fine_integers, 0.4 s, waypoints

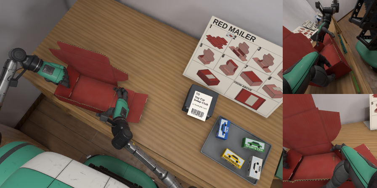R 408 169 51, 10 77 -63, 99 -14 -1, 96, tips 15 -21 117, 25 111 120, 3 127 113, -13 119 115, -28 111 98. L 390 378 53, 3 -13 -99, -16 98 -13, 11, tips 15 -30 124, 15 -67 125, 7 -45 66, -10 -41 62, -21 -40 56. Base. Camera 200 -77 960, 31 13 -94, 43 -90 2
40797,16938,5106,-18282,-15777,-8549,9600,1511,-2096,11713,2546,11124,11953,316,12730,11332,-1341,11913,11472,-2806,11110,9753,39045,37759,5296,-2513,31020,-2029,1097,1548,-2976,12388,1515,-6666,12500,683,-4480,6578,-1016,-4075,6155,-2125,-3978,5565,0,0,0

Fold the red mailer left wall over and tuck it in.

40780,17079,4668,-18299,-15649,-8411,9600,1562,-2137,11733,2190,11485,11768,412,11791,11777,-1223,11573,11613,-2805,11123,9777,39066,37870,3616,-2558,31154,-1924,8,1600,-3982,12132,1645,-5682,12236,683,-4356,6845,-1016,-4175,6055,-2125,-3978,5465,-2,-2,0
